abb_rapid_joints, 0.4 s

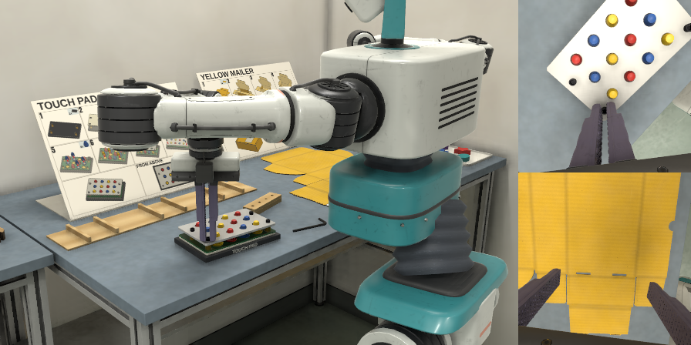R joints 105 82 -94 127 -82 97 -31, 331 -347 950, 0 0 -100, -97 23 0, 126. L joints 99 63 -106 134 88 -82 -161, 326 237 874, 0 0 -100, -78 -63 0, 8. Torso joints 330. Base. Camera -446 1027 1354, 60 -74 -30, -78 -63 0
T_ROB_R: MoveAbsJ [104.5,82.3,-94.0,127.4,-82.0,97.1,-31.0], vmax, fine, tool0;
T_ROB_R: g_MoveTo 125.6;
T_ROB_L: MoveAbsJ [99.4,63.2,-105.5,133.5,88.3,-82.0,-161.1], vmax, fine, tool0;
T_ROB_L: g_MoveTo 8.0;
Set_torso [330.2];
Set_base [0.0,0.0,0.0];

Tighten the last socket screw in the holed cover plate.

T_ROB_L: MoveAbsJ [99.3,63.2,-105.6,133.6,88.1,-81.9,-161.1], vmax, fine, tool0;
T_ROB_L: g_MoveTo 23.0;
Set_base [-0.1,0.0,0.0];
